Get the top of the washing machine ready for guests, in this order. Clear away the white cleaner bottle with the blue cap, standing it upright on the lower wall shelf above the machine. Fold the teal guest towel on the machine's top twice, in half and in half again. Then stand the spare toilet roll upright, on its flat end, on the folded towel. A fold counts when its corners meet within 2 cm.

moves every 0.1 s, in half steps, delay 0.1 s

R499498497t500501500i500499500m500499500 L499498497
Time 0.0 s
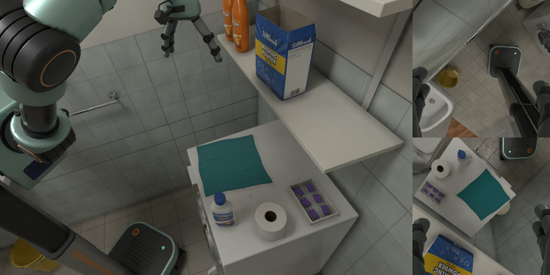C547 R480573392500600500413500548126t500425646i512574647m488574647e433530329 L293601471500600500587500451126t500575645i512426647m488426647e233530420

R501518504501500503500t500509500i500491500m500491500
R504552514506502508500t500512500i500488500m500488500
R509584524508502513500t500511500i500489500m500489500 L498500499
R513600530510502514500t500508499i500497499m500497499
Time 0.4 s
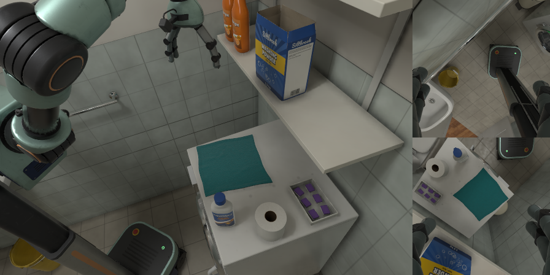C547 R480580394496600502413495549111t500435646i512563647m488563647e436532329 L292601471500600500587500451126t500575645i512426647m488426647e233530420

R513608530510504514500i500496500m500496500
R511610529512504515500t500497501i500498500m500498500 L499498497
R507608528512504515500t500507502i500489501m500489501
R505606527513504513500t500501500i500500499m500500499
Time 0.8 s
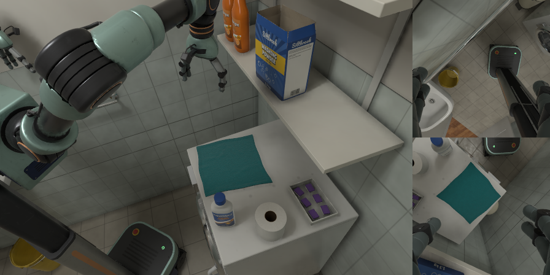C547 R483606402484598511416481550101t500439647i512557647m488557647e448545329 L293601471500600500587500451126t500575645i512426647m488426647e233530420

R504608527515506512500t500511501i500493501m500493501
R504610527515508512500t500498498i500503499m500503499
R502610524516508510500
R503612522516510510500
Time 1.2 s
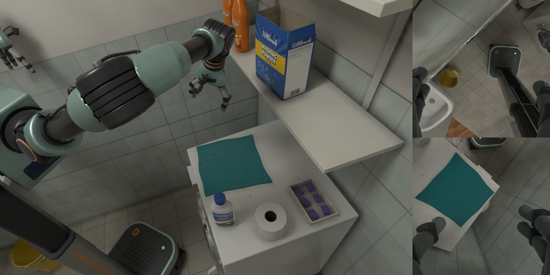C547 R484630408476595522421468552096t500443646i512556647m488556647e456557330 L293601471500600500587500451126t500575645i512426647m488426647e233530420

R500610517518512508500t500498500i500502500m500502500
R499610515519514506500
R495612513520514505500
R492610510520516503500
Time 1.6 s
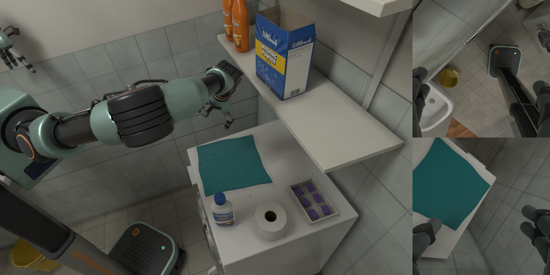C547 R485654412473589536428457554100t500441646i512558647m488558647e461569329 L293601471500600500587500451126t500575645i512426647m488426647e233530420

R488614504523520501500
R487612502523524500500
R485604495522526497500
R482592490518526496500
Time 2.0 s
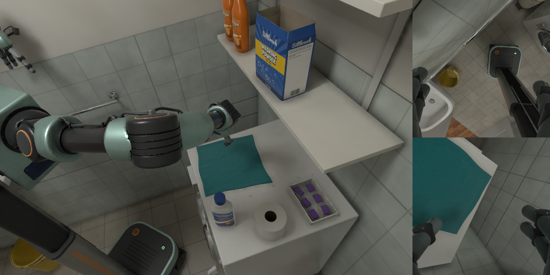C547 R483675413478583552436448557100t500441646i512558647m488558647e462580326 L293601471500600500587500451126t500575645i512426647m488426647e233530420

R479580487517526493500
R479574482516528491500e485562457
R475564481517530489500e480562453
R472552478517530487500e486536472
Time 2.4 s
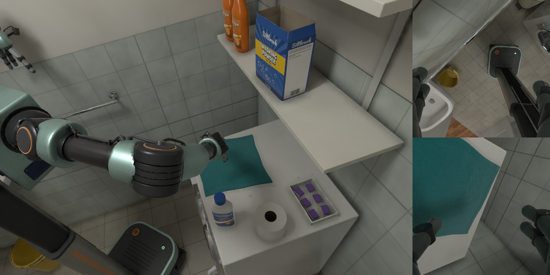C547 R479692411494576564445444562100t500441646i512558647m488558647e461593319 L293601471500600500587500451126t500575645i512426647m488426647e233530420

R467546472515532486500e489520482
R471536467510532484500e491516482
R473524468510528484500e478532465
R475520462505528485500e456558438
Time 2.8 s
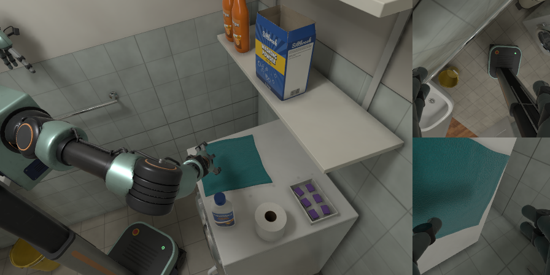C547 R474701405516569570453442567100t500441646i512558647m488558647e458600313 L293601471500600500587500451126t500575645i512426647m488426647e233530420

R471522454505530485500e433576424
R463522447506534483500
R464516445504534482500
R464514445500536481500
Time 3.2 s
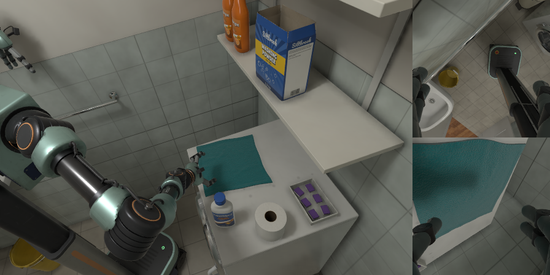C547 R468706394543562565465445576100t500441646i512558647m488558647e440618295 L293601471500600500587500451126t500575645i512426647m488426647e233530420

R467512449498534480500
R469510449496534480500
R473508450493532478500
R473506450491534478500
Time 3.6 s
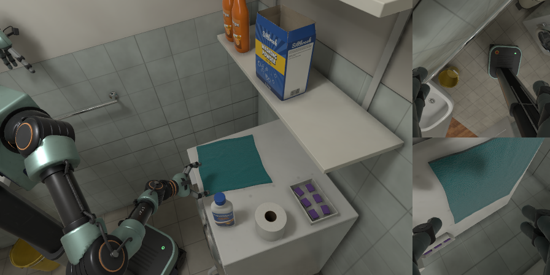C547 R462708383566556550477452584100t500441646i512558647m488558647e412635286 L293601471500600500587500451126t500575645i512426647m488426647e233530420

R476504452489532477500
R483504452486530478500
R488506454482528477500
R494504456481526476500
